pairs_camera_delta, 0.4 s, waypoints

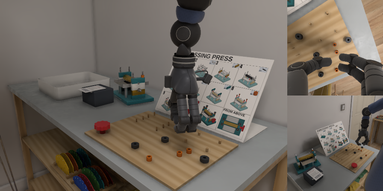R 105 92 692, -1 96 29, 19 29 -94, 17, tips 0 -20 158, 15 19 160, -15 19 160. Base. Camera 389, 0 -96 -29

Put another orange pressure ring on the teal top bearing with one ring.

position x=+0 y=+84 z=+21 rotation rx=+0.0 ry=-0.1 rz=+0.2 grip=+1 thumb thumb_x=+0 thumb_y=+0 thumb_z=+0 index index_x=+0 index_y=+0 index_z=+0 middle middle_x=+0 middle_y=+0 middle_z=+0 | base forward=+0 left=+0 turn_left=+0.0
